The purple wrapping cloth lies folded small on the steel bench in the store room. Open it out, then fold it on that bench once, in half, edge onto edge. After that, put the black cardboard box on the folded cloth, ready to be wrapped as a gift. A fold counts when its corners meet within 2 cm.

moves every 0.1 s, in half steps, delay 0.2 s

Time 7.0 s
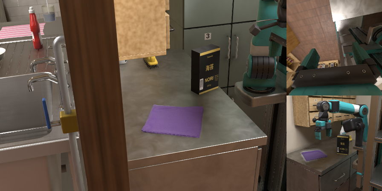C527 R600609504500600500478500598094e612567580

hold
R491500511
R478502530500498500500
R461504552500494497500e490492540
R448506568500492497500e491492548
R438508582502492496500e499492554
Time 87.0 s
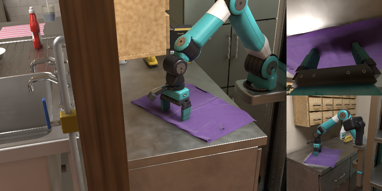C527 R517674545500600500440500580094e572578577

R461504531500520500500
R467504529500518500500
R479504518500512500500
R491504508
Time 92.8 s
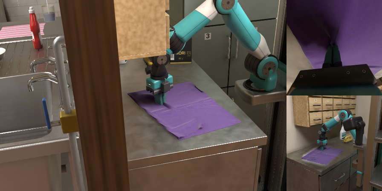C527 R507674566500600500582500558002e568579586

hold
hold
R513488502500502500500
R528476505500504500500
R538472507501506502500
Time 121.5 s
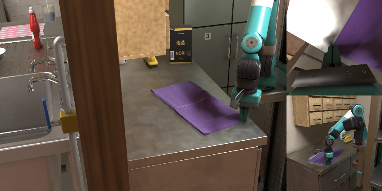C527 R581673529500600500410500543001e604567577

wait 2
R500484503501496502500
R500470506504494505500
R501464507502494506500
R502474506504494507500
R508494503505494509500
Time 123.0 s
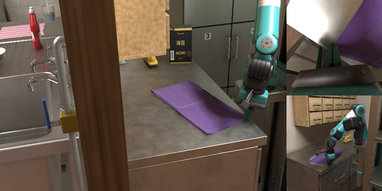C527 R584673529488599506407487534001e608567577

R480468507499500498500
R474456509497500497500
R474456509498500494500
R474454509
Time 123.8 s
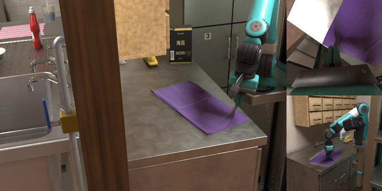C527 R574655532492600504406492534001e609564588

R500468513500500500500
R517478514501498504500
R526488515502496506500
R519494510
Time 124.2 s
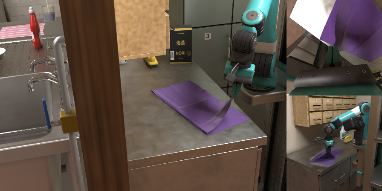C527 R575650535492600504406491534001e612563593

hold
hold
hold
hold
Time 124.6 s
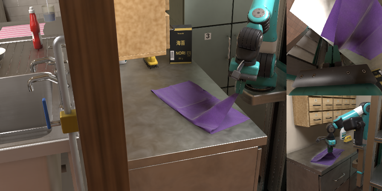C527 R577649536490599504406489533001e613563595

hold
hold
R506518495
R513536491501500502500
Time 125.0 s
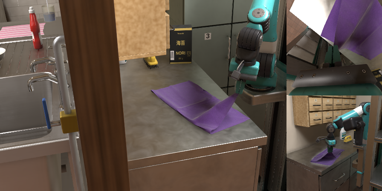C527 R577649536490599504406489533001e613563595

R516546488
R516546488501498502500
R516546488
R519546489501498502500
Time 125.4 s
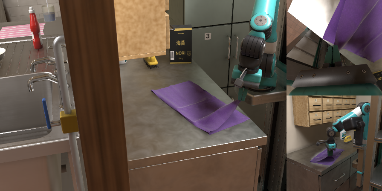C527 R580659534489599505406488532001e611564590

R521546487500496503500
R521544487500496503500
R521542490
R516534491
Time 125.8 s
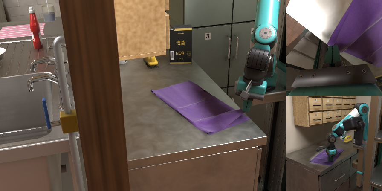C527 R584668531488599506406486530001e610565582

R512522495
R504508499498500501500
R500500500
hold
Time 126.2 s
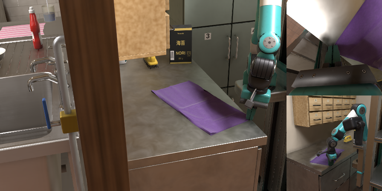C527 R587673530487599505406486530001e610566578

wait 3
R504498499500500500510
R510498497500500500519
R512498495
R510494497
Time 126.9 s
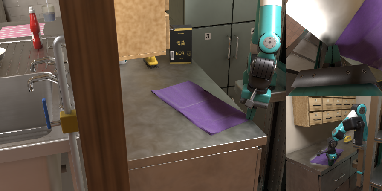C527 R587672530487599505406486530019e610566578

R506474498499502496500
R498456501495506491514
R472458508495516491500
R448474513496528493517
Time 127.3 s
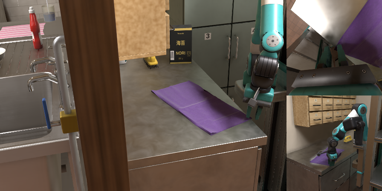C527 R589669529489599504406488531030e611565582

R429488516498534494500
R425496517496536495517
R422502520496538495500
R422502520496538495517
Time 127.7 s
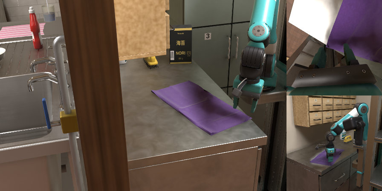C527 R577664532495600503413494550062e607565585

R421502518497536497500
R422504517497536497508
R422518517497538497500
R426530516499536498500
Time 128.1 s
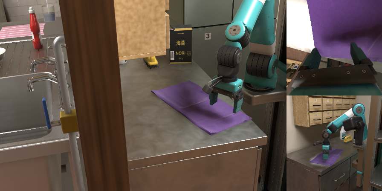C527 R559664537499600501433499574094e600566582

R439538512500530500500
R458534507500520500500
R479522503500510500500
hold
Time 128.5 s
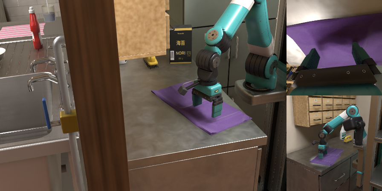C527 R547670539501600500449500586094e589570578

R500500500500500503500
hold
hold
hold
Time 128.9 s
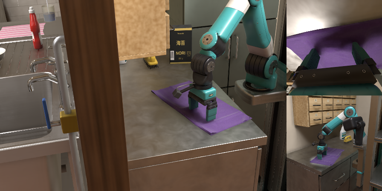C527 R545672539500600500452500588094e589570578

R500502500
R500506500
R500508500
R500508500500502500500
R500506500
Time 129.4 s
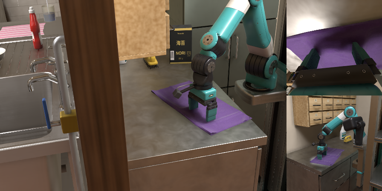C527 R545673539500600500452500587094e588571577

R500506500
hold
R500500500
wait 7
R500502500
R489502499
R480502498500504500500
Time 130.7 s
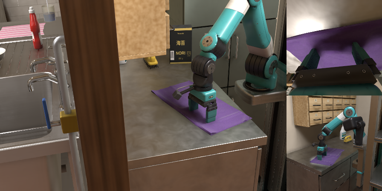C527 R545674539500600500452500588094e588571577

R475504498
R475502498502504499500
hold
R494504500
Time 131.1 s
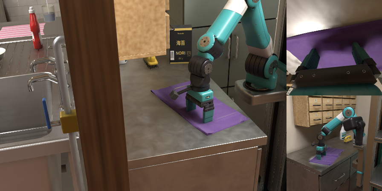C527 R541674539500600500454500589094e585572576

hold
hold
R500480500
R500458503
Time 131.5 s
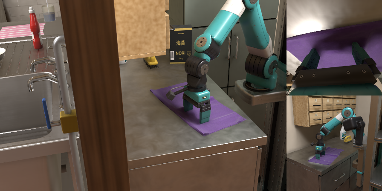C527 R539674539501600500455500589094e585572576

R499446517500502500500
R497446537500506500500
R494444563500510500500
R494444582500512500500
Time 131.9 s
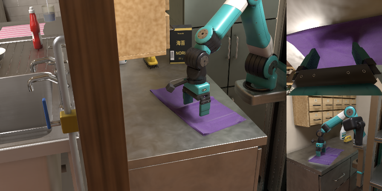C527 R539664543500600500456500590094e590569581

R493446590500514500500
R493446590500514500500
R493446593500514500500
R493448593501512502500
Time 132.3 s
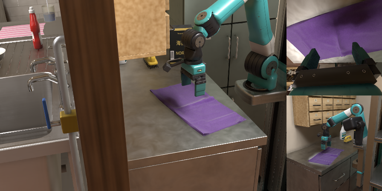C527 R537651563500600499467501594094e599565592

R493450593501512502500
R494450595500514500500
R497456595502514499500
R497458598502512499500
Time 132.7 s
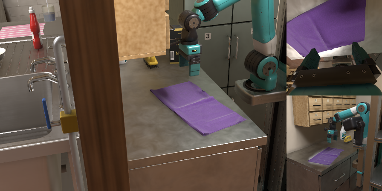C527 R536641581500600499475501597094e607563599

R497460598502512499500
R498462599501512502500
R501466599501512502500
R502468604502514499500
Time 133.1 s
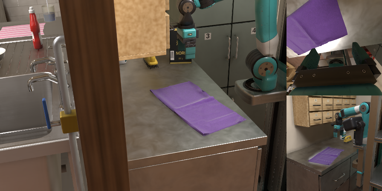C527 R536632604499600499485501599094e612563601

R501472602502514499500
R502472604500512500500
R503472605501512502500
R503474605503512500500
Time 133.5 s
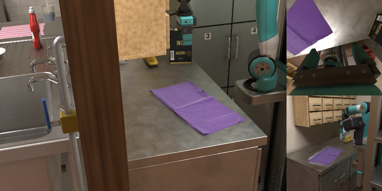C527 R537625626500600499494501600094e611563602

R502476604502512499500
R502480607502512499500
R499490606502510499500
R497500608
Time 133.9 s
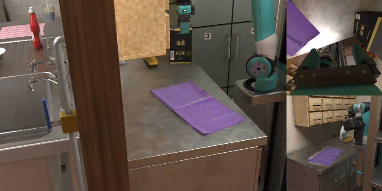C527 R538621645500600499502501600094e605564607

R496508603
R498512599
R497514582
R497512561501500502500
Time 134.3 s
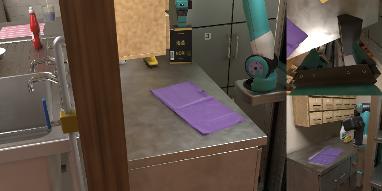C527 R537621667500600499504501600094e597566617

R498506531
R499502511
hold
hold
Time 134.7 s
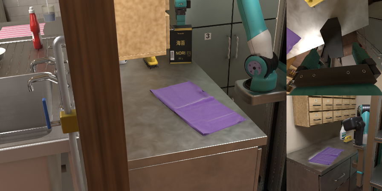C527 R537623676500600500504500600094e594568622

R497520500
R497542503502502499500
R497552503
R498548501
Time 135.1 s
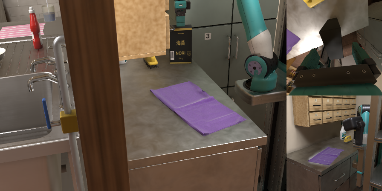C527 R537629676500600500505500600094e593569622

R500546500
R500540500
R502524499
hold
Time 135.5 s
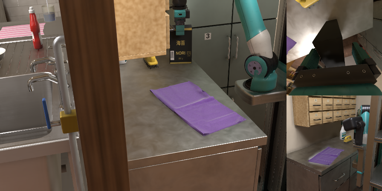C527 R536638676500600500505500600094e591569624

hold
hold
R500500500500500500460
R500500500500500500460
R499500498500500500460
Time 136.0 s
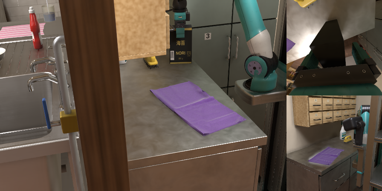C527 R537638676500600501505499600083e591569624

R499500498500500500460
R500500500500500500490
R500500500498500501490
R500500500500500500490
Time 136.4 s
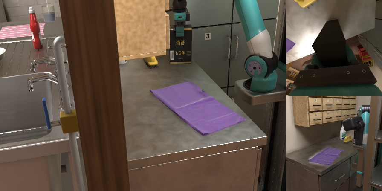C527 R537638676500600501505499600051e591569624

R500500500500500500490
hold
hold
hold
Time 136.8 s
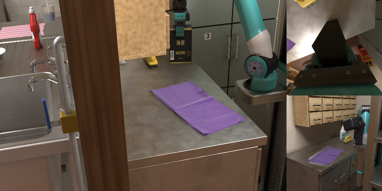C527 R537638676500600500505500600052e591569624

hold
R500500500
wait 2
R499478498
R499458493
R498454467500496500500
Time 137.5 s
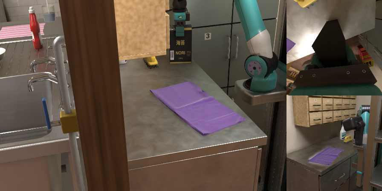C527 R536637676500600500505500600052e592569624

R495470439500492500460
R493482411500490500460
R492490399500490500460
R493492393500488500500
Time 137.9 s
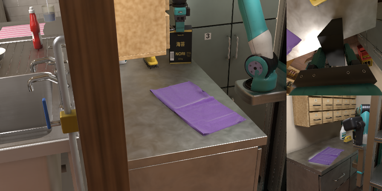C527 R535630661500600501500499600056e596567616

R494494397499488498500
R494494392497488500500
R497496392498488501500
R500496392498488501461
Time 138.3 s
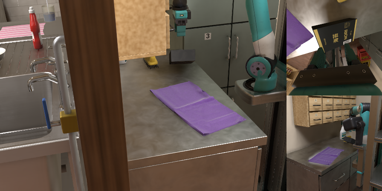C527 R534628642500600501492499600039e602564607

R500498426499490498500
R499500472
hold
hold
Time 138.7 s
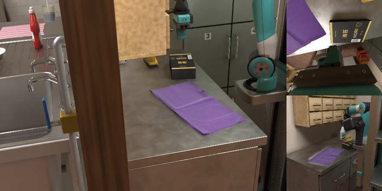C527 R534628627501600501485499599000e607563604

R501500507500510500513
R503500516500522500530
R505500522500532500500
R505500525500536500528
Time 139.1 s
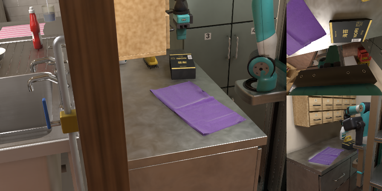C527 R534628628501600500493500600019e607563604

R507500526500536500500
R505502527500536500517
R504502526501536502500
R504502526501536502517
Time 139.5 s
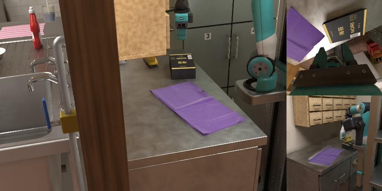C527 R535628634501600500519500598064e606563605

R507500526500536500500
R505500525500536500513
R505500525500534500500
R504500520500526500500
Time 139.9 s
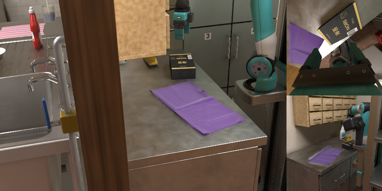C527 R536628640500600500548500588094e605564606

R502500511500514500500
hold
R500500500
hold
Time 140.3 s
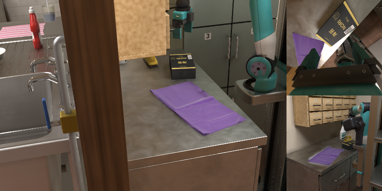C527 R537628642500600500556500583094e605564606

hold
R500508500e502508499
R500522500e502522499
R500536500500502500500e500536500
R500548500e500542500
R500554500500500500500e498544501
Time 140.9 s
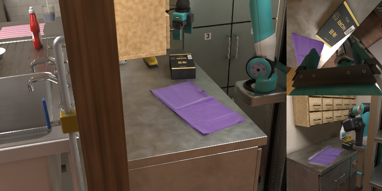C527 R537633642500600500556500583094e605568606

R500548500e500542500
R502542499e500542500
R502540499e502540499
R500540500e500542500
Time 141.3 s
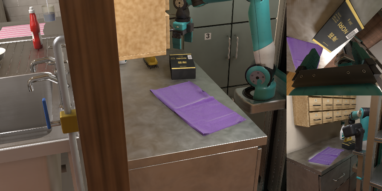C527 R537643642500600500556500583094e605577607

R500540500e500542500
R500542500e500542500
R500538500e500542500
R500530500e502542499
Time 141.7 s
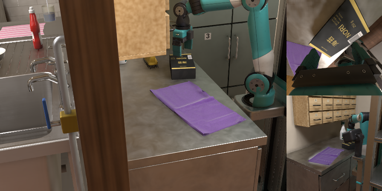C527 R537652642500600500556500583094e605586607

R500516500e502528499
hold
hold
hold
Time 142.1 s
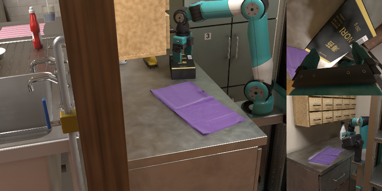C527 R537656642500600500556500583094e605592606

hold
hold
R500504500
R500508503
R501510504
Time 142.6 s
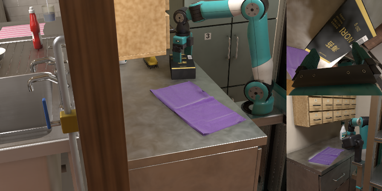C527 R537657642500600500556500583094e605592606

R501510504
R501512504
R501512504
R501512502
